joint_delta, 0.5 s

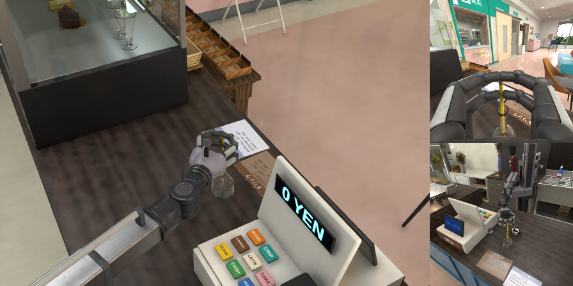R joints -64 129 120 88 -20 2, 399 898 210, 11 99 -1, 99 -11 -1, 0, tips 18 -7 129, 18 4 129, -18 9 130, -18 -9 130. Torso joints 658. Camera 645 -31 1036, -21 72 -66, 96 28 1

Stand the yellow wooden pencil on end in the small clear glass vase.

R500500500504500496500t500506496i500490494m500489493r500511493 T487
